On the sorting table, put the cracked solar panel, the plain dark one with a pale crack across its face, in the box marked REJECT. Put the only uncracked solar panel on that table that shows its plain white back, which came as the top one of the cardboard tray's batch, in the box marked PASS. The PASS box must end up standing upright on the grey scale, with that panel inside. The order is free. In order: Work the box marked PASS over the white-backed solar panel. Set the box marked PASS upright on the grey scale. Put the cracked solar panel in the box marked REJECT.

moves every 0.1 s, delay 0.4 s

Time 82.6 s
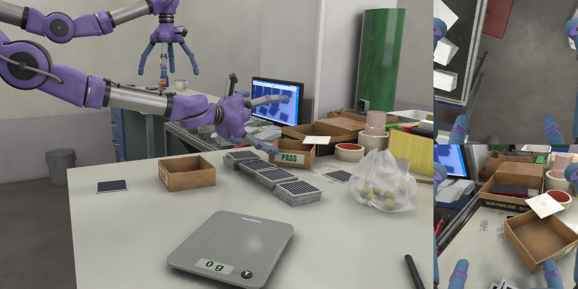C516 R529558530572523566536569437196t500390679i610500678m500610679r390500679 L447525619501600500499500400195t500610679i610500679m500390679r390500679

hold
hold
hold
R497501500
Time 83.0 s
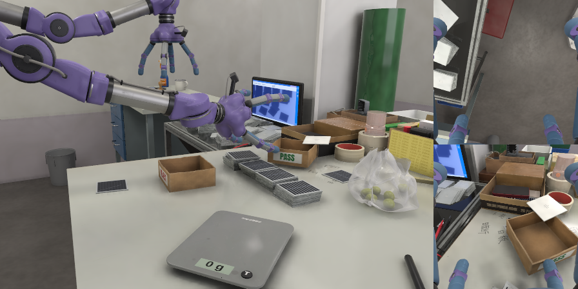C516 R530557532572523565536569437196t500390679i610500678m500610679r390500679 L447525619501600500499500400195t500610679i610500679m500390679r390500679

R492502501
R487502504
R484500507
R483500509
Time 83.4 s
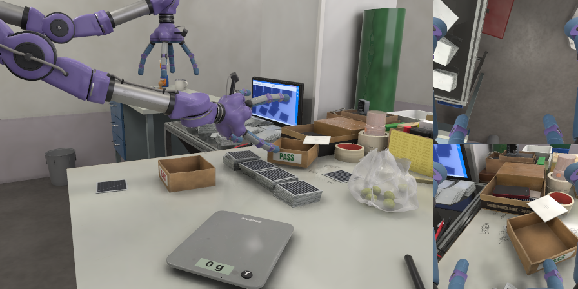C516 R530557533572523565535569437196t500390679i610500678m500610679r390500679 L447525619501600500499500400195t500610679i610500679m500390679r390500679

R484500509
R489500509
R495501508
R500500505
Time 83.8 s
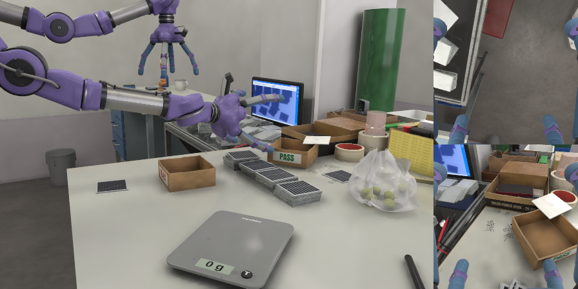C516 R525558534572524566535569437196t500390679i610500678m500610679r390500679 L447525619501600500499500400195t500610679i610500679m500390679r390500679

R503500502
R505499501
R506498500
R505498500
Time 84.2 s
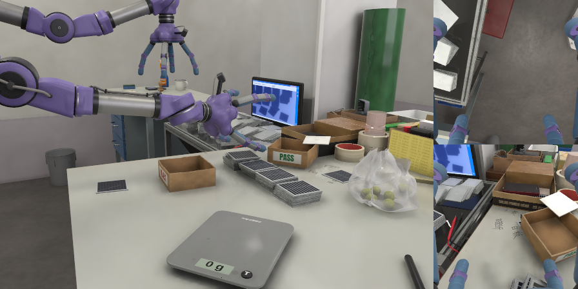C516 R520558538572523565535569437196t500390679i610500678m500610679r390500679 L447525619501600500499500400195t500610679i610500679m500390679r390500679

R505498500
hold
hold
R499499499
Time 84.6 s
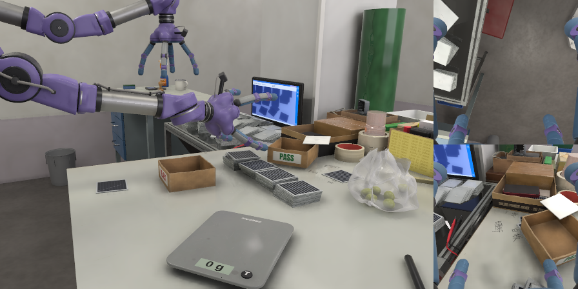C516 R522558539572523565535569437196t500390679i610500678m500610679r390500679 L447525619501600500499500400195t500610679i610500679m500390679r390500679

R498496499
R499493500
R501492501
R506493502
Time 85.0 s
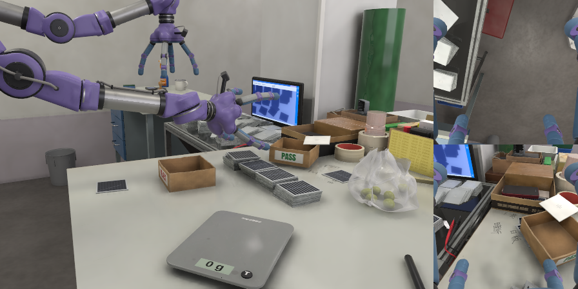C516 R523557539572523565535569437196t500390679i610500678m500610679r390500679 L447525619501600500499500400195t500610679i610500679m500390679r390500679

R510496503
R511499503
R509501502
R505502501
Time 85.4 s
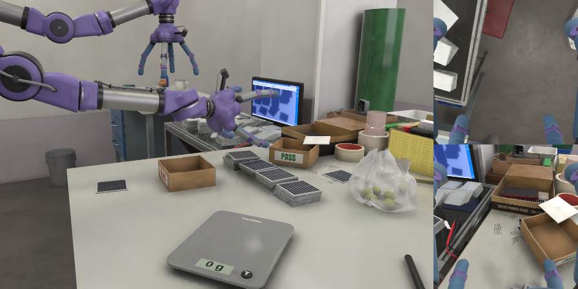C516 R523555539572523565535569437196t500390679i610500678m500610679r390500679 L447525619501600500499500400195t500610679i610500679m500390679r390500679

hold
hold
hold
hold
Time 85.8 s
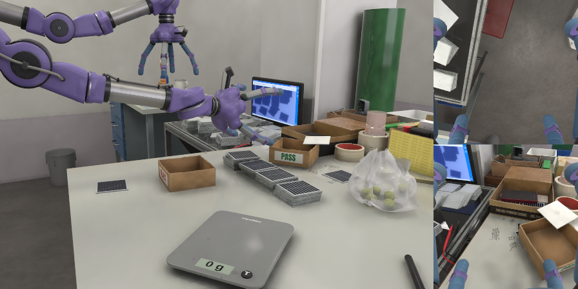C516 R527554540572523566536569437196t500390679i610500678m500610679r390500679 L447525619501600501499501400195t500610679i610500679m500390679r390500679

hold
hold
hold
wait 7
R500503500
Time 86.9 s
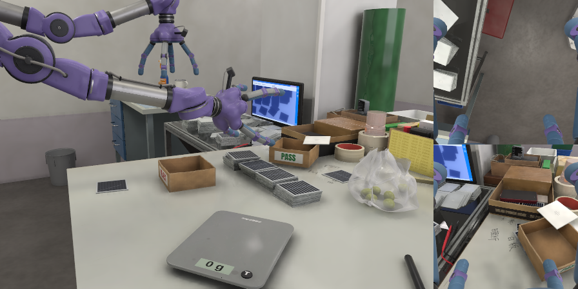C516 R527554540572523565535569437196t500390679i610500678m500610679r390500679 L447525619501600500499500400195t500610679i610500679m500390679r390500679

R500506500
R500506500
R500504500
R498502499
R497501498
R496501498
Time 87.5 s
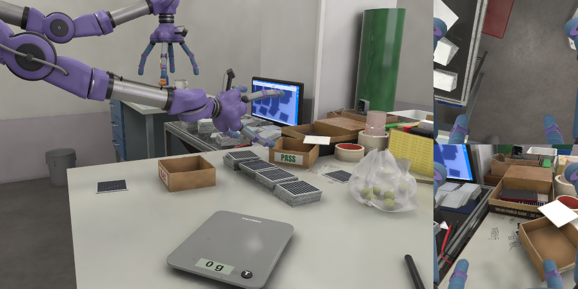C516 R527556540572523566536569437196t500390679i610500678m500610679r390500679 L447525619501600500499500400195t500610679i610500679m500390679r390500679

R496500498
R495500497
R495500496m499502500
R496500497
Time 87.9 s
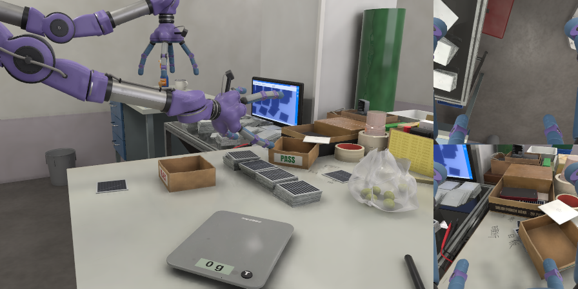C516 R527556539572523565536569436196t500390679i610500678m501609679r390500679 L447525619501600500499500400195t500610679i610500679m500390679r390500679

R496500498
Rm498501499
hold
hold
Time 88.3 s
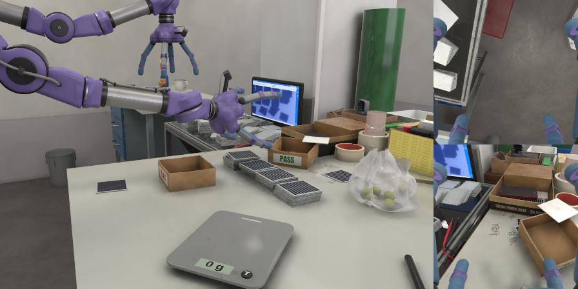C516 R525556538572523565536569436196t500390679i610500678m501609679r390500679 L447525619501600500499500400195t500610679i610500679m500390679r390500679

Rm498502499
hold
hold
hold
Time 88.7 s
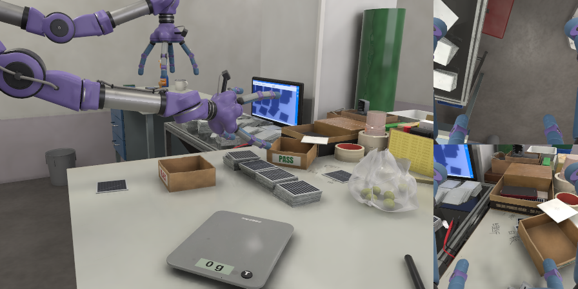C516 R524556538572523565536569437196t500390679i610500678m500609679r390500679 L447525619501600500499500400195t500610679i610500679m500390679r390500679

hold
R498501499
R496501498
R495501497m498503499
R496501497
R496501497
R496501497
R495501498
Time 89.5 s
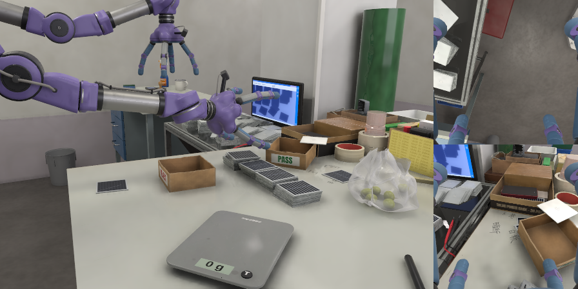C516 R523556537572523566536568436196t500390679i610500678m500609679r390500679 L447525619501600500499500400195t500610679i610500679m500390679r390500679

R496501498m497504499
hold
R499501499
hold
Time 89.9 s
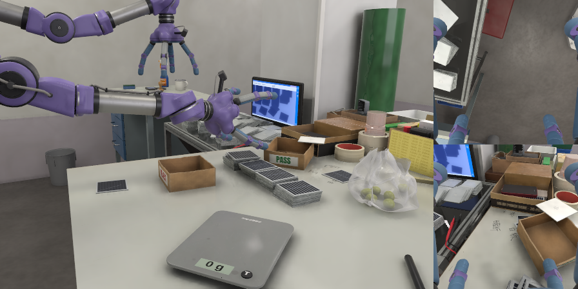C516 R521556536572523566536568436196t500390679i610500678m500609679r390500679 L447525619501600500499500400195t500610679i610500679m500390679r390500679

hold
hold
Rm496504498
hold
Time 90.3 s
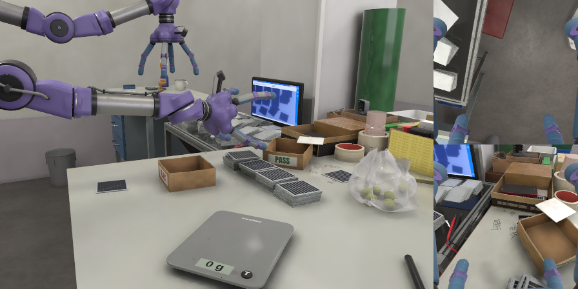C516 R520556536572523566536568436196t500390679i610500678m501609679r390500679 L447525619501600500499500400195t500610679i610500679m500390679r390500679

hold
hold
Rm497505498
hold
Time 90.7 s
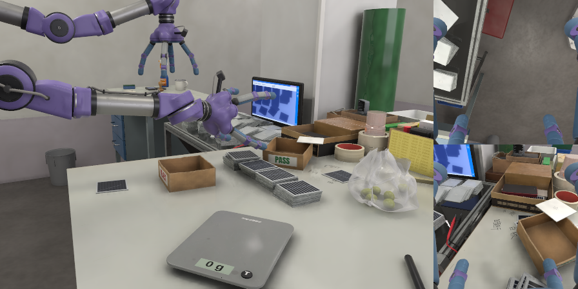C516 R520556535572523566536568436196t500390679i610500678m500609679r390500679 L447525619501600500499500400195t500610679i610500679m500390679r390500679

hold
hold
hold
Rm497506497
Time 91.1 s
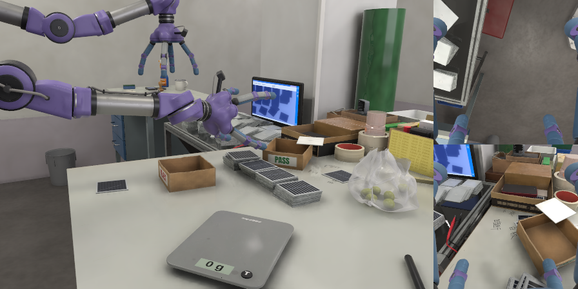C516 R520556535572523566536568436196t500390679i610500678m500609679r390500679 L447525619501600500499500400195t500610679i610500679m500390679r390500679

hold
hold
hold
hold
Rm497506498
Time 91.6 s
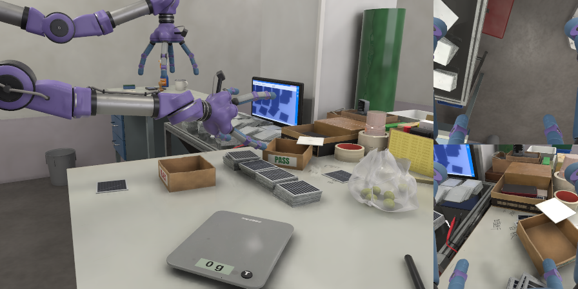C516 R520556535572523565536568436196t500390679i610500678m500609679r390500679 L447525619501600500499500400195t500610679i610500679m500390679r390500679

R500501500
R500500500
R500499500
R501497500m497505498
R501496499
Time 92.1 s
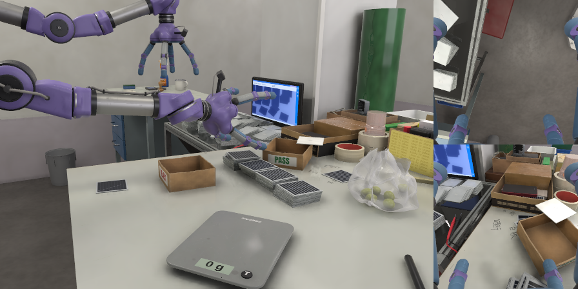C516 R520556536572523566536568436196t500390679i610500678m500610679r390500679 L447525619501600500499500400195t500610679i610500679m500390679r390500679

R502496496
R503497492m500501499
R503498489m501498500
R503500488m502496501
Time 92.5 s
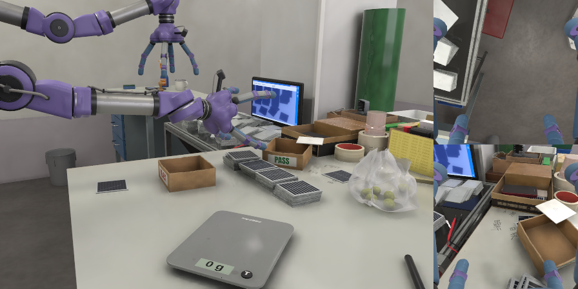C516 R520555536572523566536569437196t500390679i610500678m498612678r390500679 L447525619501600500499500400195t500610679i610500679m500390679r390500679

R503504490m502497502
R503508493
R502510497m501498501
R501510499
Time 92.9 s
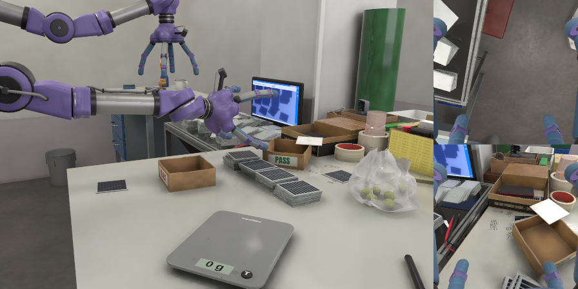C516 R522554532572523565535569437196t500390679i610500678m498613677r390500679 L447525619501600500499500400195t500610679i610500679m500390679r390500679

R502506501
R503502503
R504500504
R504500504
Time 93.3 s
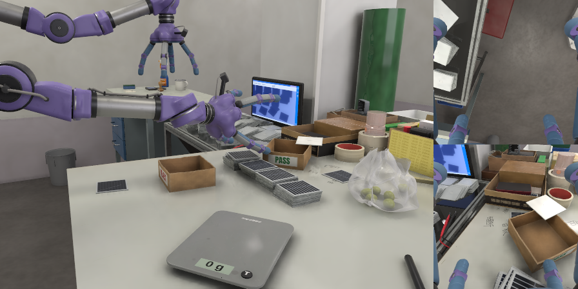C516 R523558529572523566536569437196t500390679i610500678m500610679r390500679 L447525619501600500499500400195t500610679i610500679m500390679r390500679

R505500503
R505500503
R504499503
R505497503
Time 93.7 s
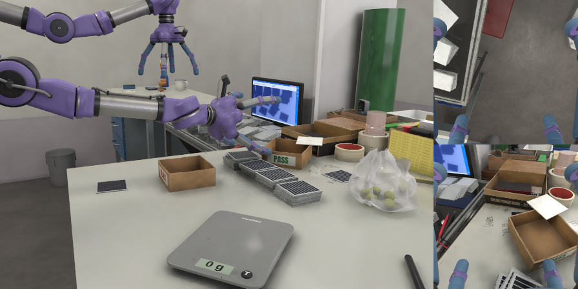C516 R524559531572523566536569437196t500390679i610500678m500609679r390500679 L447525619501600500499500400195t500610679i610500679m500390679r390500679

R505498503
R505499502
R505499503
R505499503
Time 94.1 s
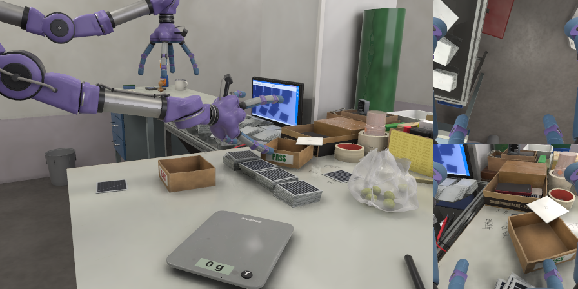C516 R526558532572523566536569437196t500390679i610500678m500609679r390500679 L447525619501600501499501400195t500610679i610500679m500390679r390500679

R506498503
R505499502
R504499501
hold
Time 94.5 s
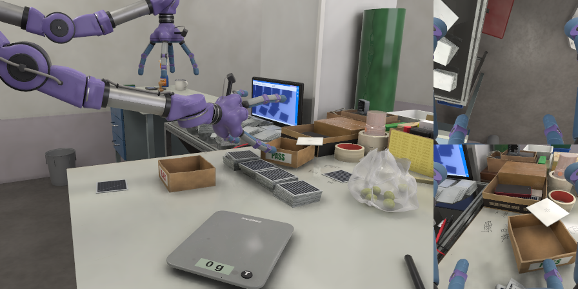C516 R528558533572523566536569437196t500390679i610500678m500609679r390500679 L447525619501600501499501400195t500610679i610500679m500390679r390500679

hold
hold
R494501503
R487501506
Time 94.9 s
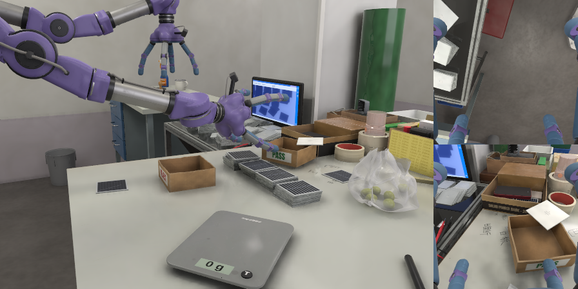C516 R530557534572523565536569437196t500390679i610500678m500609679r390500679 L447525619501600500499501400195t500610679i610500679m500390679r390500679

R480501511
R478499516
R477500520
R479500520
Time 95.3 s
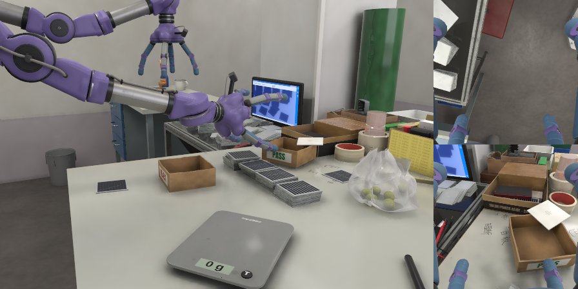C516 R528558535572524566535569437196t500390679i610500678m500609679r390500679 L447525619501600500499500400195t500610679i610500679m500390679r390500679

R486501516
R494500512
R501500507
R504499502
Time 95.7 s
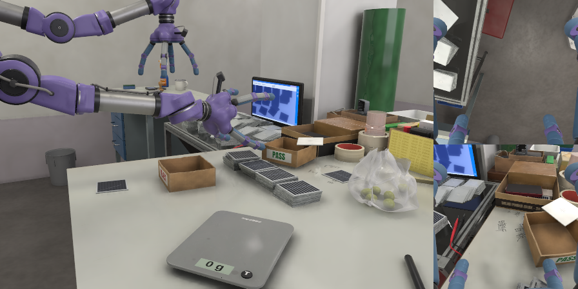C516 R519558541572524565535569436196t500390679i610500678m500609679r390500679 L447525619501600500499500400195t500610679i610500679m500390679r390500679

R505499499
R505500499
R505499499
R505500499
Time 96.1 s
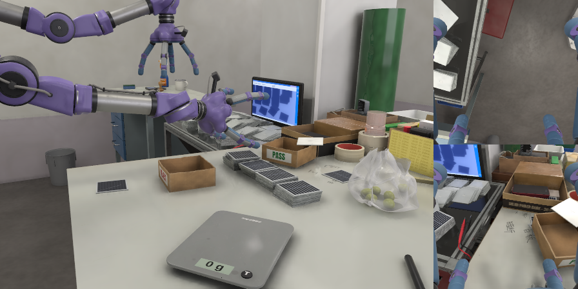C516 R517558546572523565535569437196t500390679i610500678m500609679r390500679 L447525619501600500499500400195t500610679i610500679m500390679r390500679

R505500499
R505500499
R505500499
R504500499
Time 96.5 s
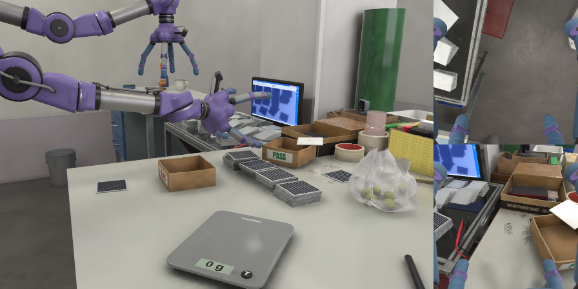C516 R519558545572523565535569437196t500390679i610500678m500609679r390500679 L447525619501600500499500400195t500610679i610500679m500390679r390500679

hold
hold
R499498500
R498496500
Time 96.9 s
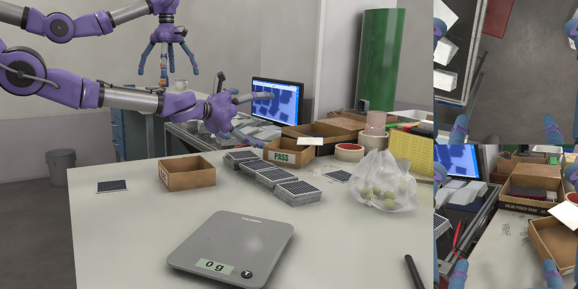C516 R521558545572523566535569437196t500390679i610500678m500609679r390500679 L447525619501600500499500400195t500610679i610500679m500390679r390500679

R499493501
R501491500
R505493500
R508496500
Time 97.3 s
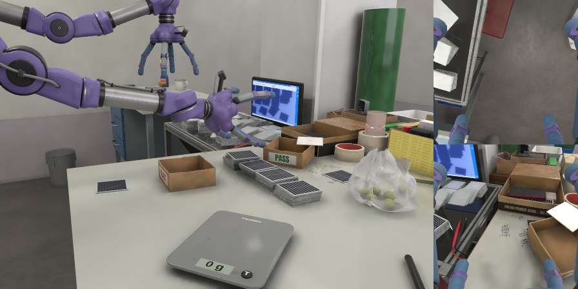C516 R521557545572523565535569437196t500390679i610500678m500609679r390500679 L447525619501600500499500400195t500610679i610500679m500390679r390500679

R510499501
R509501500
R506501499
hold
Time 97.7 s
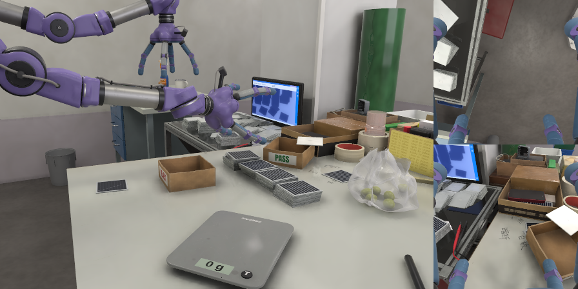C516 R522554545572523565535569437196t500390679i610500678m500609679r390500679 L447525619501600500499500400195t500610679i610500679m500390679r390500679

hold
hold
hold
hold
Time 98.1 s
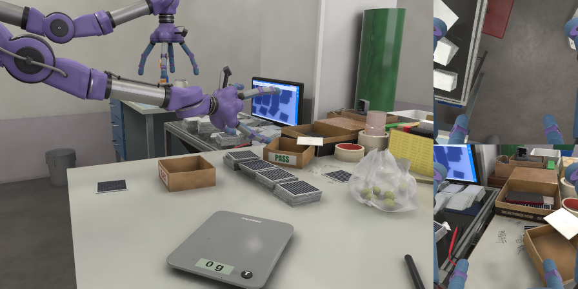C516 R525554545572523566536569437196t500390679i610500678m500609679r390500679 L447525619501600501499501400195t500610679i610500679m500390679r390500679

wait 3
R498501494
R496502488
R495504487
R496504491
R498505496
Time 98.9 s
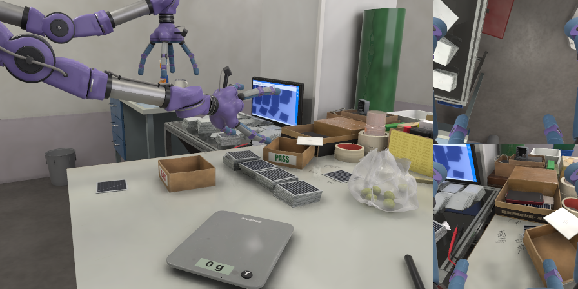C516 R525554545572523566536569437196t500390679i610500678m500609679r390500679 L447525619501600500499500400195t500610679i610500679m500390679r390500679

R499506498
R499503499
R497502498m500501500
R495501498
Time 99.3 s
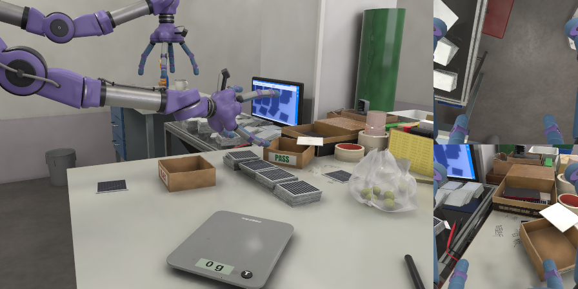C516 R524556540572523565535569437196t500390679i610500678m500609679r390500679 L447525619501600500499500400195t500610679i610500679m500390679r390500679

R495500498
R495500499
R495500499m498501499
R495501498
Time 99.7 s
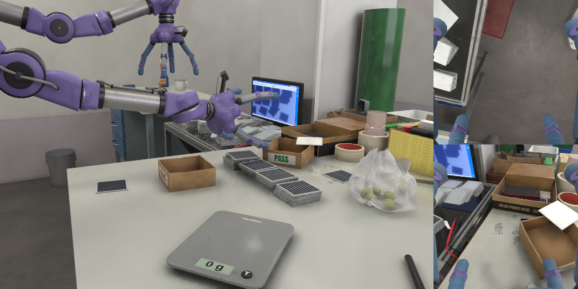C516 R523557540572523565536569437196t500390679i610500678m501609679r390500679 L447525619501600500499500400195t500610679i610500679m500390679r390500679

R495500498m498502499
R495500498
R496501499
hold
